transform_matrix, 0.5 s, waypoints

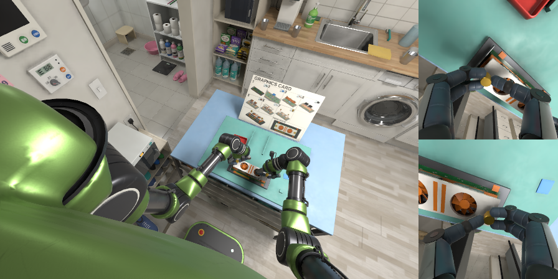R 518 -89 77, 1 -1 -100, 41 -91 2, 7, tips 0 -14 128, 12 11 129, -12 10 129. L 522 76 76, -2 1 -100, 58 -82 -2, 7, tips 0 12 128, 12 -11 129, -12 -13 130. Base. Camera 96 31 956, 47 24 -85, 46 -89 0
right matrix: 0.913 0.407 0.012 0.518 0.407 -0.913 -0.012 -0.089 0.006 0.016 -1.000 0.077; gripper: 0.007; thumb: 0.000 -0.014 0.128; index: 0.012 0.011 0.129; middle: -0.012 0.010 0.129
left matrix: 0.816 0.577 -0.019 0.522 0.578 -0.816 0.008 0.076 -0.011 -0.018 -1.000 0.076; gripper: 0.007; thumb: 0.000 0.012 0.128; index: 0.012 -0.011 0.129; middle: -0.012 -0.013 0.130
base: 0.000 0.000 0.000

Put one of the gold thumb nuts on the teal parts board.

right matrix: 0.926 0.377 0.000 0.517 0.377 -0.926 -0.002 -0.087 0.000 0.002 -1.000 0.079; gripper: 0.013; thumb: 0.000 -0.017 0.128; index: 0.012 0.014 0.130; middle: -0.012 0.012 0.129
left matrix: 0.830 0.557 -0.005 0.522 0.557 -0.830 0.004 0.076 -0.001 -0.006 -1.000 0.078; gripper: 0.013; thumb: 0.000 0.015 0.127; index: 0.012 -0.014 0.129; middle: -0.012 -0.016 0.130
